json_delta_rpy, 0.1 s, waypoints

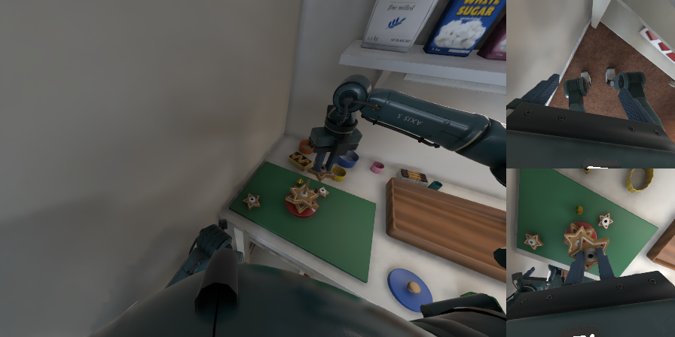R 444 -264 962, 0 0 -100, -3 -100 0, 23. L 284 48 714, 0 -1 -100, -34 -94 1, 110. Base. Camera 110 -12 1314, 71 -10 -70, -14 -99 0

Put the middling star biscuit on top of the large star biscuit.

{"right": {"position": {"x": -6.5, "y": 27.8, "z": -4.0}, "grip": 0.17}, "left": {"position": {"x": 0.1, "y": 0.3, "z": 0.5}}, "base": {"forward": 0.2, "left": 0.1, "turn_left": 0.0}}
